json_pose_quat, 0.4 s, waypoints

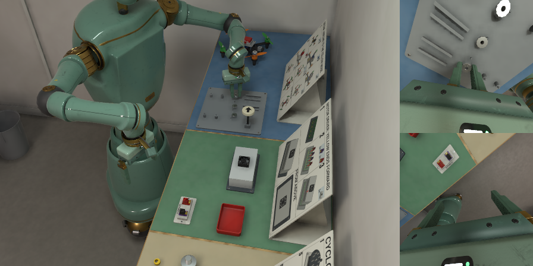R 539 -435 1066, 0 0 -100, 0 -100 0, 110. L 451 233 886, 0 0 -100, -68 -73 0, 21. Base. Camera 1234 -983 2006, -46 56 -68, 80 60 -4
{"right": {"position": [0.539, -0.435, 1.066], "rotation": [0.000, -1.000, 0.000, 0.001], "gripper": 0.110}, "left": {"position": [0.451, 0.233, 0.886], "rotation": [0.001, -0.931, 0.365, 0.001], "gripper": 0.021}, "base": [0.000, 0.000, 0.000]}

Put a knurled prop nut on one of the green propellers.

{"left": {"position": [0.449, 0.240, 0.944], "rotation": [0.002, -0.960, 0.279, -0.001], "gripper": 0.015}}
